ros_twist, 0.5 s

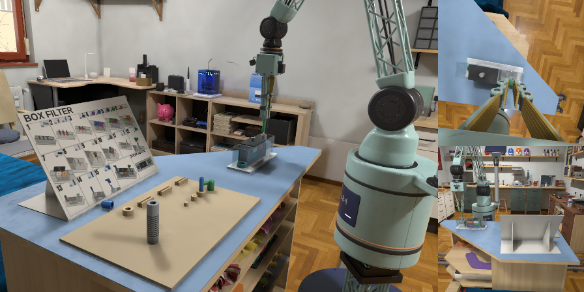R 365 -362 196, 0 0 -100, -57 -82 0, 12. Base. Camera 751 1014 465, -14 -95 -29, -99 13 6

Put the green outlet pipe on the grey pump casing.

twist: {linear: {x: -0.007, y: 0.004, z: -0.020}, angular: {x: -0.03, y: 0.01, z: 0.00}}
gripper: {position: 0.000}
cmd_vel: {linear: {x: 0.000, y: 0.000}, angular: {z: 0.000}}
